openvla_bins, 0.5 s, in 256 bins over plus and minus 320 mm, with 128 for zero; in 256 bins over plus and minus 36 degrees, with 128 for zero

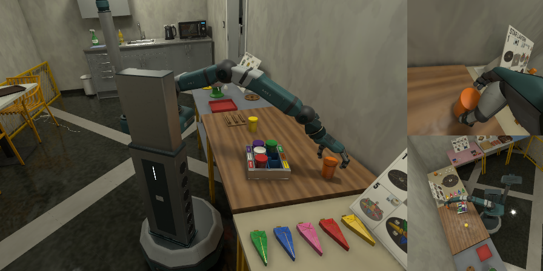R 529 102 976, 23 75 63, 70 32 -64, 74, tips 15 3 124, 21 91 125, 4 91 126. Base. Camera 691, -6 -86 -50

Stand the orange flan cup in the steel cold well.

128 128 128 128 128 128 166 128 130 128 128 127 128 128 126 128 128 128 128
